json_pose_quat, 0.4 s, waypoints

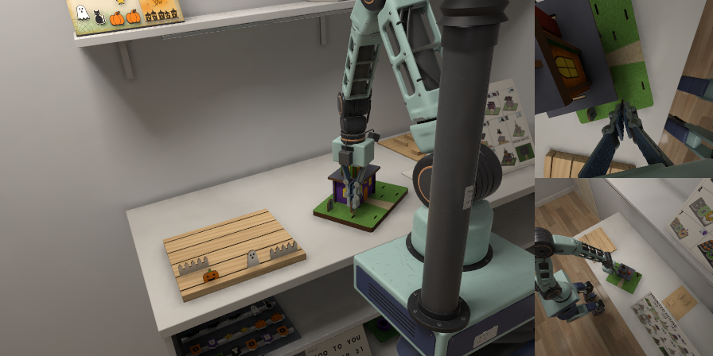R 408 -55 71, -1 1 -100, -89 -45 0, 3. Base. Camera -417 529 650, 83 -34 -44, -42 -90 -10
{"arm": {"position": [0.408, -0.055, 0.071], "rotation": [0.001, -0.852, 0.524, 0.004], "gripper": 0.003}, "base": [0.000, 0.000, 0.000]}

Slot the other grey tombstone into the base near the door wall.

{"arm": {"position": [0.408, -0.055, 0.067], "rotation": [0.001, -0.851, 0.525, 0.003], "gripper": 0.000}}
